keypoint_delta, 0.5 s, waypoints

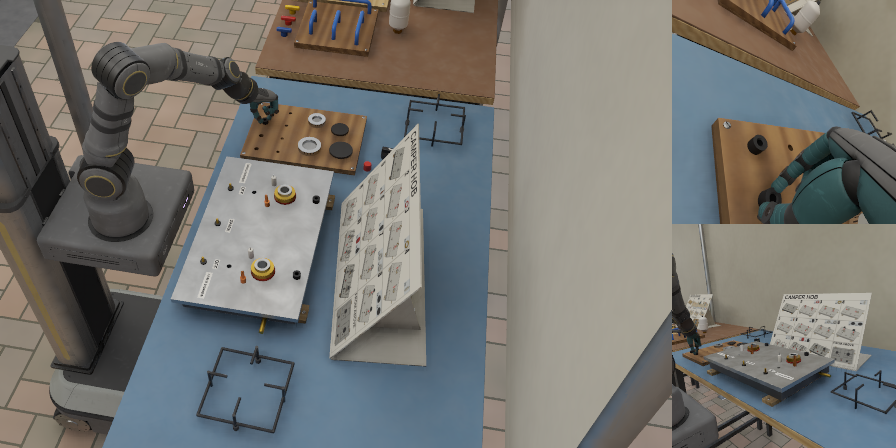R -147 1214 1405, 0 100 0, 86 0 51, 5, tips 13 26 104, 13 50 105, 5 37 60. Base. Camera 1229, 2 76 65, 100 -3 0

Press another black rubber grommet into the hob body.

R500500500504500502496500498t502511497i502491496m500500496
